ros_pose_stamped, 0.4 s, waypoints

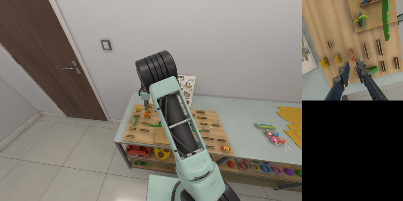R 542 246 147, 1 0 -100, -100 2 -1, 22. Base. Camera 3 145 735, 73 9 -68, 12 -99 0
pose: {position: {x: 0.5424, y: 0.2458, z: 0.1474}, orientation: {x: -0.700, y: 0.714, z: -0.002, w: 0.002}}
gripper: {position: 0.0218}
base: {forward: 0.0000, left: 0.0000, turn_left: 0.000}

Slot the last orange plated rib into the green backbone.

pose: {position: {x: 0.5430, y: 0.2467, z: 0.1006}, orientation: {x: -0.700, y: 0.714, z: -0.003, w: 0.005}}
base: {forward: 0.0000, left: -0.0001, turn_left: 0.000}
